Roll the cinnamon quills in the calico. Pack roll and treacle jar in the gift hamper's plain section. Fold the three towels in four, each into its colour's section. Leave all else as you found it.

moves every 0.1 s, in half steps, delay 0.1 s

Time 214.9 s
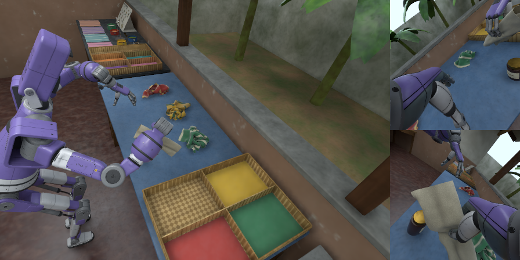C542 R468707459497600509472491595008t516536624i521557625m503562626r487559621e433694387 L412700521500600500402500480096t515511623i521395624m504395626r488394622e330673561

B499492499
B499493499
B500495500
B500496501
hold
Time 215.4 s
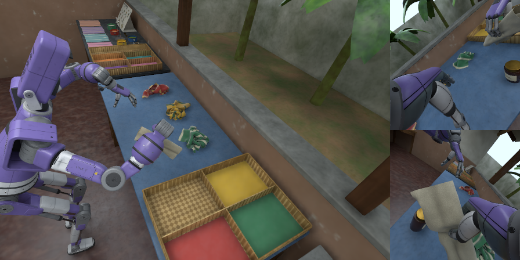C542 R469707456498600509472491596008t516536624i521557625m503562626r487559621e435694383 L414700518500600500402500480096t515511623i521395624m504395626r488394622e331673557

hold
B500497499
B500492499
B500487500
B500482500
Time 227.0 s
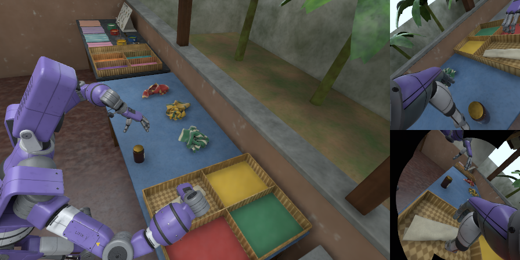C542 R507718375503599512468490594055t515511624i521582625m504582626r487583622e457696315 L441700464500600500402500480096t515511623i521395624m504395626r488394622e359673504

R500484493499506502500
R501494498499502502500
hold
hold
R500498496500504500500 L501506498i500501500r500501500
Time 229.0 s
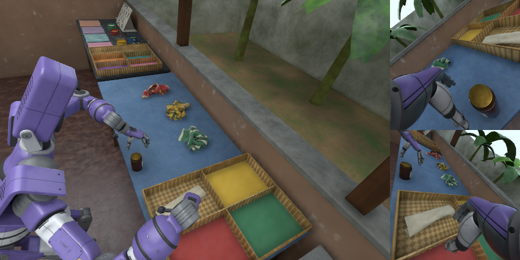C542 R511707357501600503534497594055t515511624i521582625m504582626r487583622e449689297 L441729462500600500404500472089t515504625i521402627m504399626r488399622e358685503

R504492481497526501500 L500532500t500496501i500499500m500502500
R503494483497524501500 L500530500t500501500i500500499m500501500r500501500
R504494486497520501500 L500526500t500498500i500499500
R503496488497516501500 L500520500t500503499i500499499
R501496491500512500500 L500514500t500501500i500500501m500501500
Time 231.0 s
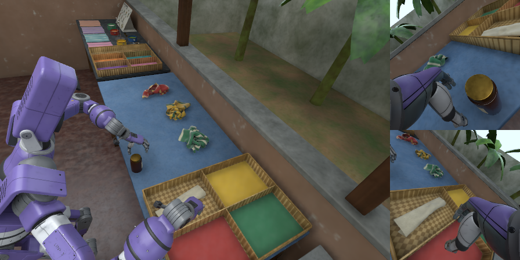C542 R512704351500600500558500582055t515511624i521582625m504582626r487583622e446687291 L441739462500600500404500472075t515497625i521407625m504408625r488408621e357690502

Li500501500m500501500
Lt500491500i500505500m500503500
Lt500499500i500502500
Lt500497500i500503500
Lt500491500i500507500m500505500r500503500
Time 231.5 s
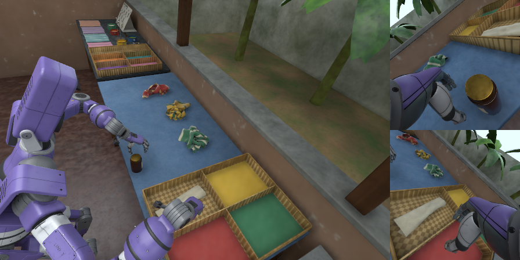C542 R513704351500600500558500582055t515511624i521582625m504582626r487583622e446687291 L441739462500600500404500472065t515493625i521413625m504412625r488412621e357690502

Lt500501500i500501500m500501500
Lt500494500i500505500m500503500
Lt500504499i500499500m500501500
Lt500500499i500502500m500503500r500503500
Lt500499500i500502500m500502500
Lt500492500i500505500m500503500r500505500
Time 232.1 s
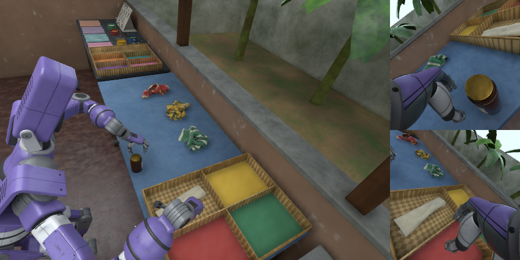C542 R512704351500600500558500582055t515511624i521582625m504582626r487583622e446687291 L441739462500600500404500472058t515489624i521417625m504416625r488415621e357690502

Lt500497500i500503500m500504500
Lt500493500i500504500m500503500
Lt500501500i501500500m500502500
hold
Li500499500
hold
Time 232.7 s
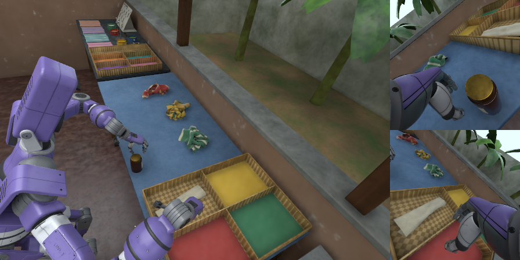C542 R513704351500600500558500582055t515511624i521582625m504582626r487583622e446687291 L441739462500600500404500472049t515485624i522421625m504420625r488420621e357690502

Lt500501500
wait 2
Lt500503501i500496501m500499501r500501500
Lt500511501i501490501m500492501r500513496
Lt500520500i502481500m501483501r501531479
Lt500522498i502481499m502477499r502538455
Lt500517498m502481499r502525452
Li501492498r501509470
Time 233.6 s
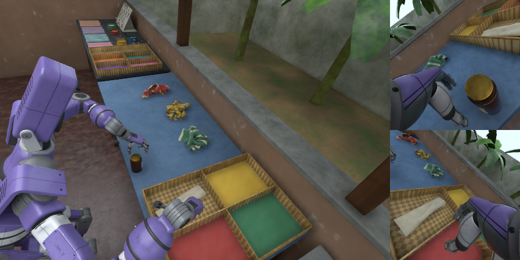C542 R513704351500600500558500582055t515511624i521582625m504582626r487583622e446687291 L441739462500600500404500472091t515507624i523400626m505401626r489457589e357690502

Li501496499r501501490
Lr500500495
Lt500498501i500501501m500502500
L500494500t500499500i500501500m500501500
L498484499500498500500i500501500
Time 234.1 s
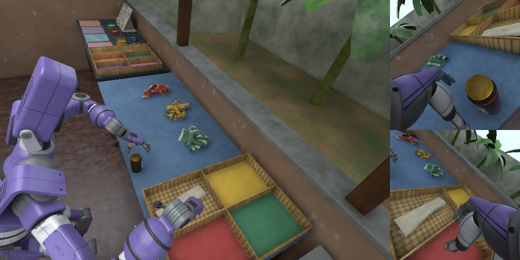C542 R513704351500600500558500582055t515511624i521582625m504582626r487583622e446687291 L441739462500600500404500472096t515512623i524395624m506394626r490460567e357690502

L497470498i500499500
L498460496500498500500t500499501i500500501m500501500
L497460494500496500500
L497464494500496500500t500498501i500503501e511482502
L496474486500494500500i500501501m500501500e516486500
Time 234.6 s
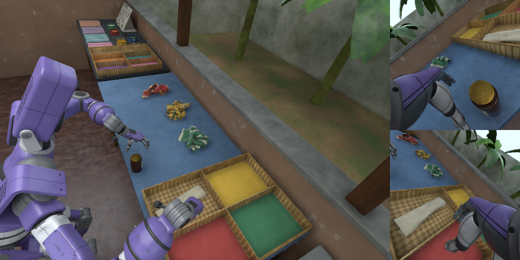C542 R512704351500600500558500582055t515511624i521582625m504582626r487583622e446687291 L441731461501600500405501470096t515510623i524396625m506396626r490460566e358687502

L498482480502492501500t500498501
L499490469499492502500t500498501i500499500
L500490461500490500500t500493502i500502501m500503500r500500499
L501494459500490500500t500498500i500503500r500499500
L502496462500490500500t500497501m500501500
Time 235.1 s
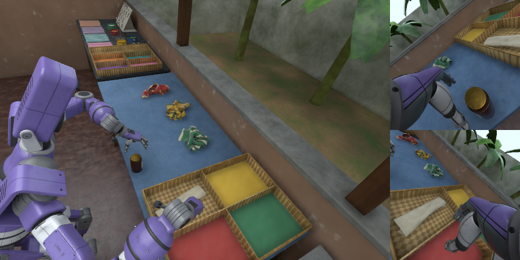C542 R512704351500600500558500582055t515511624i521582625m504582626r487583622e446687291 L440726455500600500407500463094t515506625i524397625m506397625r490460566e365686501

L502506469500492500500t500503499i500498499r500500501
L502514473500494500500t500499500i500498499m500505500
L502524480500494500500t500498499i500497498m500504500
L502530485t500497500m500504500
L501530491500498500500i501496498m500502500
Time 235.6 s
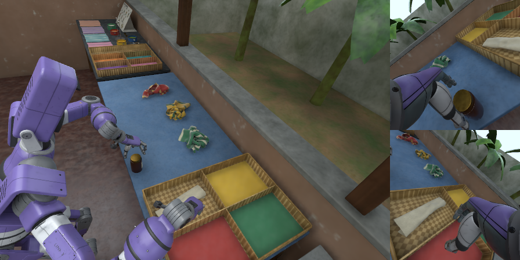C542 R512704351500600500558500582055t515511624i521582625m504582626r487583622e446687291 L440728446501600500410500456086t515504625i523404627m506402625r490460566e373690497

L500528496t500499500i501496498m500503500
L500526500t499500500i501494498m500500499e498506496
L500526500t500493501i500495499m500503500r500500499
L500520500500500500500t500499500i500494498m500501500
L498514499i500501498
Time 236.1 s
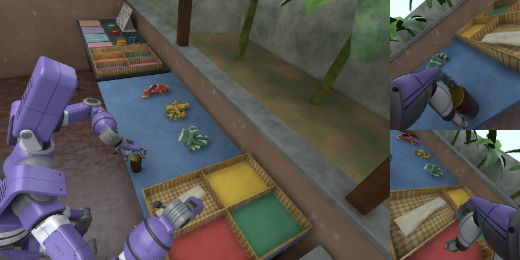C542 R513704351500600500558500582055t515511624i521582625m504582626r487583622e446687291 L441736445500600500410500455081t515500625i524402627m506405625r490460566e373694496

L500506500t500497500i500498499m500503500
Lt500503499i500495498m501500500
Lt500501499i500499499m500499500
Li500504500m500499500
L500500500t500499500i500506500m500501500
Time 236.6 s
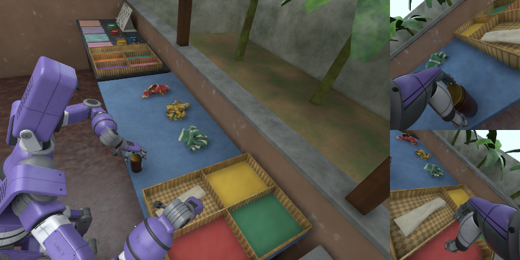C542 R512705351500600500558500582055t515511624i521582625m504582626r487583622e446687291 L441738445500600500410500455083t515501624i523399625m507406625r490460566e373694495

Lt500496500i500505500m500504500
Li500505500m500503500
Lt500496500i500501500m500501500
Lt500499500i500501500m500501500
Lt500497500i500505500m500504500
Lt500495500i500503500m500502500
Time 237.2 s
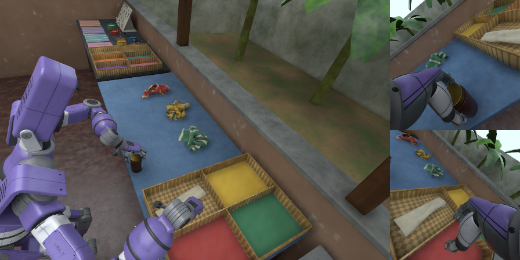C542 R513704351500600500558500582055t515511624i521582625m504582626r487583622e446687291 L441738445500600500410500455073t515497624i523407625m506409625r490460566e373694495

Lt500499500i500501500
Lt500499500i500501500m500501500
Li500502500
hold
Lm500501500
hold
Lt500498500i500501500m500501500
hold
Lt500493500i500503500m500503500r500500499
Lt500490500i500505500m500505499r500500497
Lt500490500i500505500
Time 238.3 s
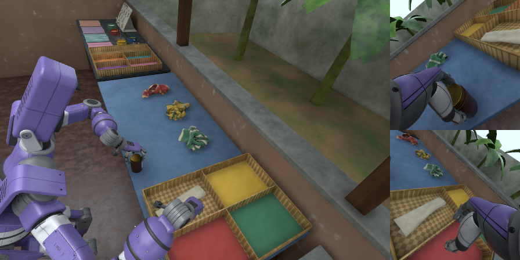C542 R513705351500600500558500582055t515511624i521582625m504582626r487583622e446687291 L441738445500600500410500455063t515491624i523413625m506413625r490460565e373694495

Li500506500m500506500r500500497
Lm500505500r500500497
Lt500492500i500506500m500506500
Lt500491499r500500497
Lr500499497
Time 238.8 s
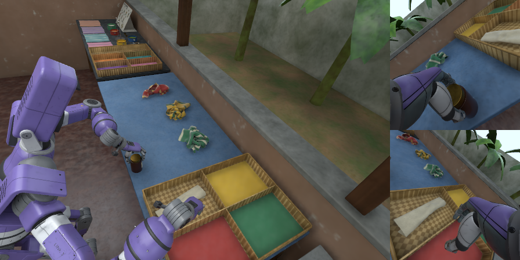C542 R513705351500600500558500582055t515511624i521582625m504582626r487583622e446687291 L441738445500600500410500455058t515488625i524415625m506415625r490460561e373694495

hold
Li499506500r500499498
hold
Lt501490499r500499498
Lt501485499i499509500m500508499
Lt501483498m500509498r500499499
Lt501482498i499510499m500510498
Lr500499500
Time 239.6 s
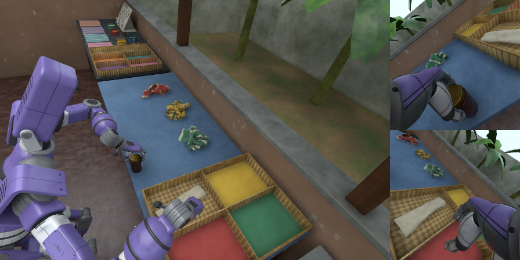C542 R513705351500600500558500582055t515511624i521582625m504582626r487583622e446687291 L441738445500600500410500455057t515487624i524415626m506415625r490457556e373694495

L502498501
L503494502
L507488504
L511482504
L510482503
L507484504
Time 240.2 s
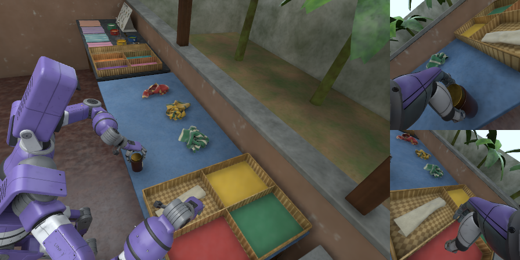C542 R513705351500600500558500582055t515511624i521582625m504582626r487583622e446687291 L442736446500600500410500456057t515488624i524415625m506416625r490457556e374693495

L503488502
hold
hold
L503492499
L507484500
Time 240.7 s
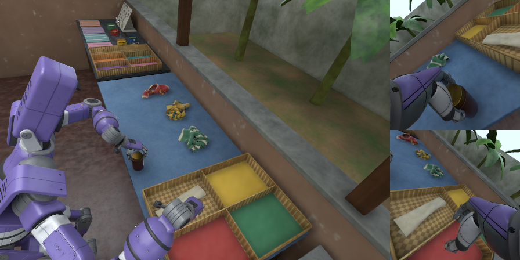C542 R513705351500600500558500582055t515511624i521582625m504582626r487583622e446687291 L443734446500600500410500455057t515488624i524416625m506416625r490457556e374693496

L513474498500502500500
L516468496
L520460493500502500500
L523456493500504500500e526474495
L524456491e526474495
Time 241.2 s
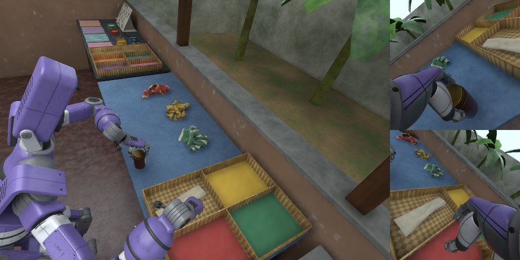C542 R513705351500600500558500582055t515511624i521582625m504582626r487583622e446687291 L446728445500600500410500457057t515488624i524416625m506416625r490457556e378690495

L524456486500504500500e528478491
L525460485500504500500e530482488
L526466483500504500500e531484486
L528474477500504500500e533486482
L531478467501504498500e539488477
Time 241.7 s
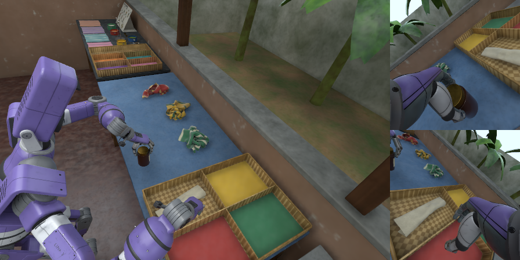C542 R513705351500600500558500582055t515511624i521582625m504582626r487583622e446687291 L454717442500600500408500460057t515488624i524416625m506416625r490457556e388684491

L535478456501506498500e547488467
L540480447500506500500e551490460
L543482442500506500500e554488455
L543486439500506500500e552492451
L539488437499506497500e547492451
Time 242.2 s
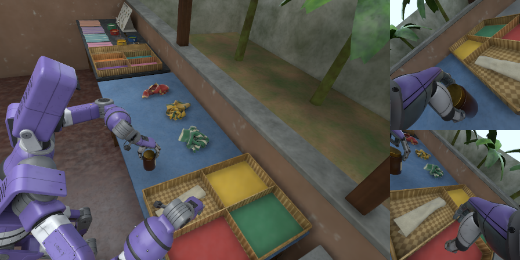C542 R513705351500600500558500582055t515511624i521582625m504582626r487583622e446687291 L463713430500600500407500464057t515488624i524416625m506416625r490457556e398682483

L536488438499506497500e543490451
L533494440500506500500e539490453
L531496444500506500500
L530500441498506499500
L530500441499506497500
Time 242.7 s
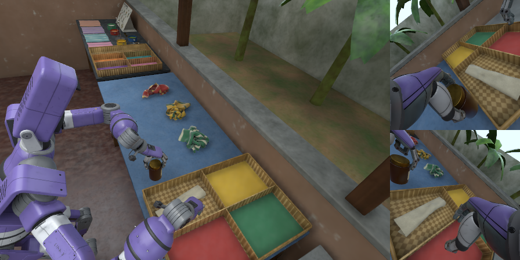C542 R513705351500600500558500582055t515511624i521582625m504582626r487583622e446687291 L472711414499600500405499470057t515488624i524416625m506416625r490457556e410680469

L527504446501506498500
L526504452501506498500
L519502463
L513504473498502499500
L508510482
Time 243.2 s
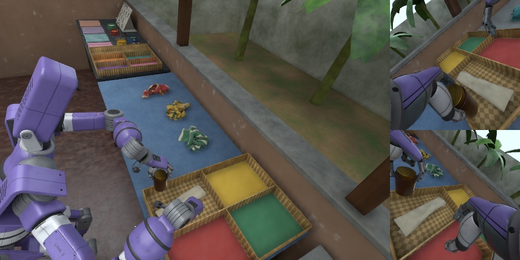C542 R513705351500600500558500582055t515511624i521582625m504582626r487583622e446687291 L480713401500600500403500474057t515488624i524416625m506416625r490457556e416680458

L506516490
L504522493e500506496
L501526494e499508497
L500528496e499512497
L502530497e499512497
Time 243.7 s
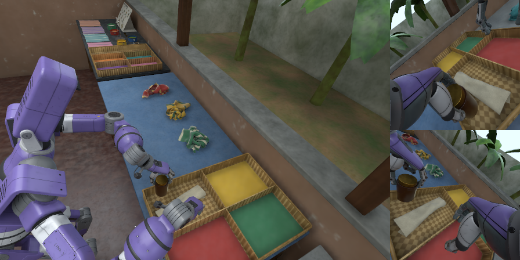C542 R513704351500600500558500582055t515511624i521582625m504582626r487583622e446687291 L481718398500600500403500475057t515488624i524416625m506416625r490457556e417682455

L500526500e498512499
L500524500
L497526501
L499526502
L500524500
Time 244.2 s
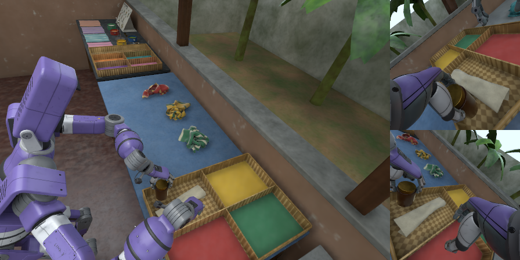C542 R513705351500600500558500582055t515511624i521582625m504582626r487583622e446687291 L481727397500600500403500475057t515488624i524416625m506416625r490457556e416687455

L500520500
L498514499
L500508500
hold
hold
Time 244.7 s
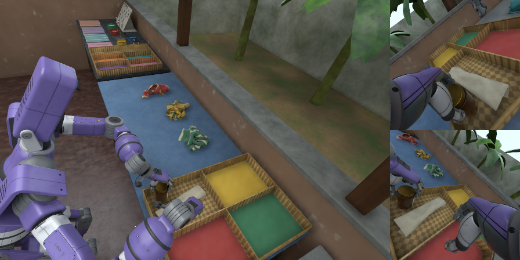C542 R513705351500600500558500582055t515511624i521582625m504582626r487583622e446687291 L481731397500600500403500475057t515488624i524416625m506416625r490457556e415689455

L498498499
hold
hold
hold
L500500500
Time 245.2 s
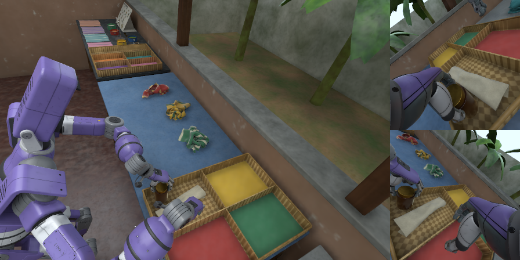C542 R513705351500600500558500582055t515511624i521582625m504582626r487583622e446687291 L481732397500600500403500475057t515488624i524416625m506416625r490457556e415689455

L500504500
L500508500
L500510500
L500512500
L500512500
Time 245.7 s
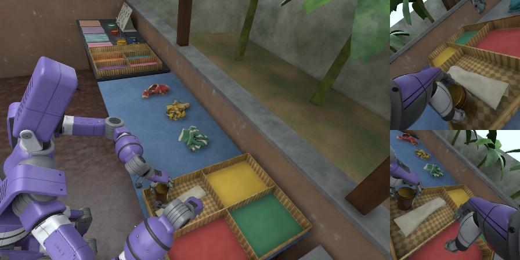C542 R513705351500600500558500582055t515511624i521582625m504582626r487583622e446687291 L481734397500600500403500475057t515488624i524416625m506416625r490457556e415690454

L500510500
L500508500t502486498i499507500m500507499
L498504499t501495500i500502500m500502500
L498500499t500501500i500499500m500499500
Lt500501500i500499500m500499500
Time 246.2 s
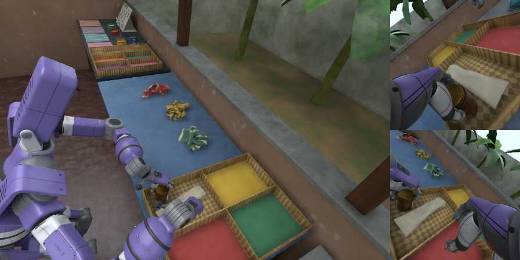C542 R513704351500600500558500582055t515511624i521582625m504582626r487583622e446687291 L481736397501600500403500475058t516488624i524415625m506416625r490457556e415692454

Lt500502500i500498500m500498500
Lt500503500i500498500m500498500
Lt500503500i500497500m500497500
hold
Lt500504500i500498500m500497500r500501502
Lt500507500i500497500m500496500r500501505
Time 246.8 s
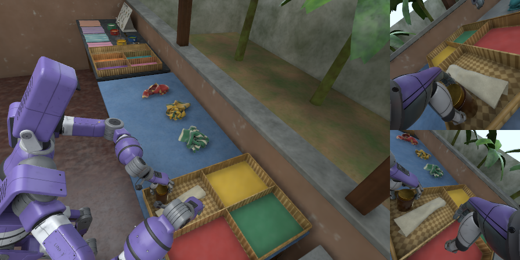C542 R512705351500600500558500582055t515511624i521582625m504582626r487583622e446687291 L481736397500600500403500475066t515492624i524411625m506411625r490457556e415692454

Lt500506500m500497500r500503507
Lr500502507
Lt500503500i500498500m500498500
Lt500505500i500496500m500496500r500500503
Lt500504500i500496500
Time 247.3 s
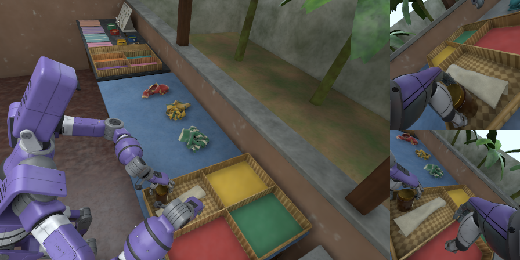C542 R513705351500600500558500582055t515511624i521582625m504582626r487583622e446687291 L481736397500600500403500475079t515500625i524406625m506406625r490460565e415692454

hold
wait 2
L500494500m500499500
L500484500t500501500i500499500
L500474500
L500464500e506476501
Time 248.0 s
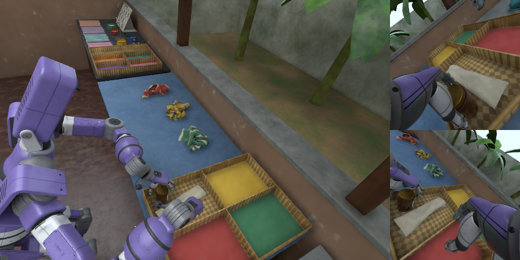C542 R513705351500600500558500582055t515511624i521582625m504582626r487583622e446687291 L481734397500600500403500475085t515503624i524403625m506403625r490460566e415690454

L500460500
L501456503
L502456513502498501500
L505452524502496501500
L507450539500494500500
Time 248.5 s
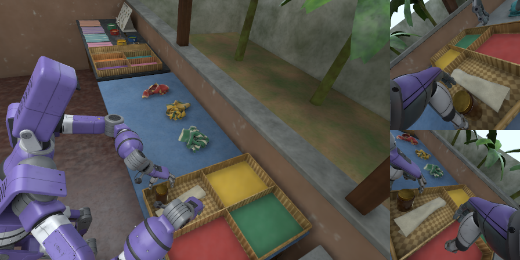C542 R513705351500600500558500582055t515511624i521582625m504582626r487583622e446687291 L481723399500600500403500474086t515504624i524403625m506403625r490460566e416684456

L511448548500492500500
L510458546499492502500
L507470532e496476519
L503484518500498500500e497484512
L501494505
